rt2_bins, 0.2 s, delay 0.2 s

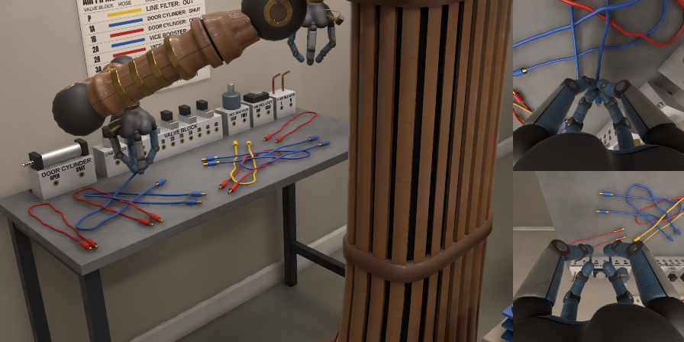R 570 -367 274, 11 1 -99, 70 71 8, 33, tips 0 -26 178, 26 0 179, 0 26 179, -26 0 179. L 662 250 64, 1 -3 -100, 34 94 -2, 1, tips 0 9 180, 14 -3 180, 2 -12 175, -11 1 175. Base. Camera -835 1109 766, 69 -60 -40, -67 -74 -4

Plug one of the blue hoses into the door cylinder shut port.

0 128 128 128 128 128 128 212 128 128 128 128 128 128 128 128 128 128 128 128 127 142 128 117 122 161 255 128 125 127 125 127 125 128 131 126 131 128 126 128 128 128
